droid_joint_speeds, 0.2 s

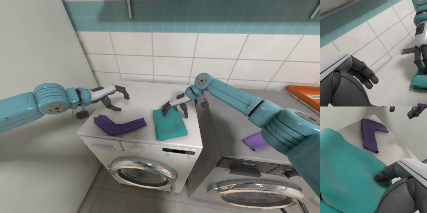R joints 92 13 -78 57 104 -67 -51, 604 -7 26, 1 0 -100, 2 100 0, 96, tips 15 -12 123, 21 106 124, 4 105 125. L joints 66 77 -53 126 59 -33 38, 537 234 132, 36 -34 -87, -82 33 -47, 46, tips 15 -16 124, 21 -77 125, 4 -78 125. Torso joints 216. Base. Head 9 40. Camera 191 13 429, 76 11 -65, 15 -99 0

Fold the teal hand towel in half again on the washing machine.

[-0.03, -0.09, 0.07, -0.10, 0.12, -0.29, -0.49, 0.00, 0.000, 0.000, 0.000, 0.000, 0.000, 0.000, 0.005, 0.008, -0.002, 0.00, 0.00, 0.00, 0.00, 0.00, 0.00, 0.00, 0.52, 0.000, 0.000, 0.000, 0.000, 0.000, 0.000, 0.000, 0.000, 0.000, 0.000, 0.000, 0.000, 0.00, 0.00, 0.00]
